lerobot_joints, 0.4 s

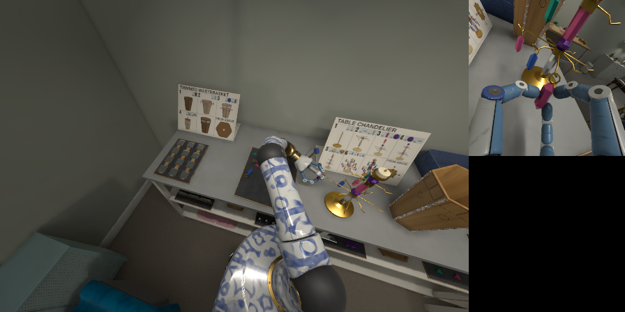R joints -34 77 -37 71 -22 83 -137, 522 -93 926, -33 -90 -29, -93 36 -3, 24, tips 0 -21 133, 17 9 132, -17 10 132. Torso joints 590. Base. Head 20 52. Camera 11 177 1607, 58 21 -79, 34 -94 0
{"j1.pos": -34.4, "j2.pos": 77.1, "j3.pos": -37.2, "j4.pos": 70.7, "j5.pos": -21.9, "j6.pos": 82.8, "j7.pos": -137.4, "grip.pos": 17, "thumb_x.pos": 0.0, "thumb_y.pos": -21.0, "thumb_z.pos": 132.6, "index_x.pos": 17.2, "index_y.pos": 9.5, "index_z.pos": 132.1, "middle_x.pos": -17.1, "middle_y.pos": 10.2, "middle_z.pos": 132.3, "t1.pos": 589.9, "forward.pos": 0.0, "left.pos": 0.0, "turn_left.pos": 0.0, "pan.pos": 19.9, "tilt.pos": 52.0}

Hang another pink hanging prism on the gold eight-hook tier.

{"j1.pos": -34.2, "j2.pos": 84.7, "j3.pos": -39.3, "j4.pos": 67.9, "j5.pos": -24.7, "j6.pos": 87.3, "j7.pos": -133.9, "grip.pos": 15, "thumb_x.pos": 0.0, "thumb_y.pos": -18.7, "thumb_z.pos": 131.5, "index_x.pos": 16.6, "index_y.pos": 8.1, "index_z.pos": 131.2, "middle_x.pos": -16.7, "middle_y.pos": 9.0, "middle_z.pos": 132.1, "t1.pos": 589.9, "forward.pos": 0.0, "left.pos": 0.1, "turn_left.pos": 0.0, "pan.pos": 19.9, "tilt.pos": 52.0}
